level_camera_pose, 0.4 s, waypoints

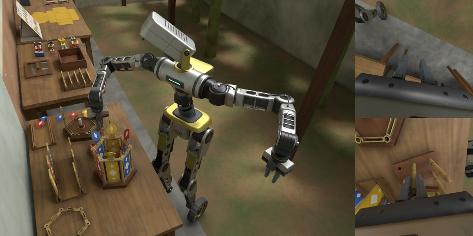R -391 1073 1212, 0 100 0, 91 0 41, 11. L 431 891 732, 0 100 0, 59 0 -81, 27. Base. Camera 1233, 3 63 77, 100 -5 0
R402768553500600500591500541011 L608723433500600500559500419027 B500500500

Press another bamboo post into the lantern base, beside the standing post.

R401749555500600500591500541000
